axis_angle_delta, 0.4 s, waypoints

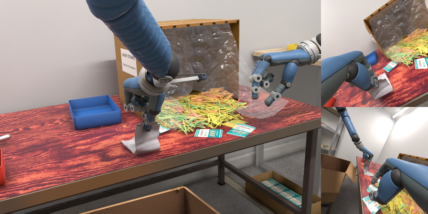R 498 66 145, 4 49 -87, 38 80 47, 15, tips 26 46 198, 38 103 200, 3 70 120, -19 65 106. L 566 494 114, 31 0 -95, -95 0 -31, 0, tips 26 -60 200, 30 -85 201, 11 -72 101, -19 -69 90. Camera -400 870 473, 87 -39 -29, -42 -90 -6

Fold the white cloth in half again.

right position: 0.0 -0.1 0.0; rotation: 0.90 -0.22 -0.38 0.1; gripper: 1.5; thumb: 0.0 0.0 0.0; index: 0.0 0.0 0.0; middle: 0.0 0.0 0.0; ring: 0.0 0.0 -0.1
left position: 6.8 -0.2 -1.9; rotation: 0.02 1.00 0.00 16.2; gripper: 0.0; thumb: 0.1 -1.7 -0.5; index: 0.2 1.2 -0.3; middle: 0.0 0.0 0.0; ring: 0.0 0.0 0.1
